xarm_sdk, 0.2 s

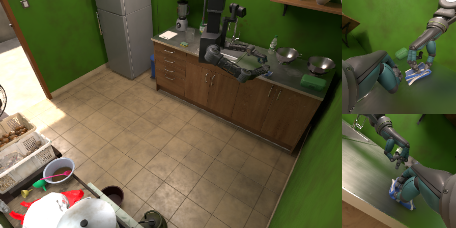R 569 145 251, 13 39 -91, 28 87 41, 16, tips 15 33 123, 23 64 125, 7 64 125, -10 40 66. L 557 230 289, 46 -25 -85, -81 27 -52, 0, tips 21 -44 80, 18 -45 124, 7 -43 74, -10 -40 66. Base. Camera 203 -2080 1575, -20 70 -69, 96 28 0
right.set_servo_cartesian([568.8, 144.8, 251.2, 156.0, 0.0, 162.1])
right.set_gripper_position(138)
right.move_thumb(15.4, 33.2, 123.2)
right.move_index(23.5, 63.7, 125.3)
right.move_middle(6.5, 64.0, 125.0)
right.move_ring(-10.1, 40.0, 66.2)
left.set_servo_cartesian([556.7, 230.1, 289.1, -148.6, -4.1, -111.3])
left.set_gripper_position(0)
left.move_thumb(21.1, -43.9, 80.2)
left.move_index(17.7, -45.4, 123.6)
left.move_middle(6.6, -43.4, 74.1)
left.move_ring(-10.1, -40.0, 66.0)
base.move(0.0, 0.0, 0.0)

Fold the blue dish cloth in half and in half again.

right.set_servo_cartesian([568.1, 143.5, 254.2, 156.1, 0.0, 162.1])
right.set_gripper_position(229)
right.move_thumb(15.4, 24.2, 124.2)
right.move_index(23.5, 64.7, 125.4)
right.move_middle(6.5, 64.8, 125.1)
right.move_ring(-10.1, 40.0, 65.5)
left.set_servo_cartesian([556.4, 229.8, 288.9, -148.6, -4.1, -111.3])
left.move_thumb(21.1, -44.5, 80.3)
left.move_index(17.4, -47.3, 124.0)
left.move_middle(6.6, -43.4, 74.0)
left.move_ring(-10.1, -40.0, 65.9)
base.move(0.0, -0.1, 0.0)
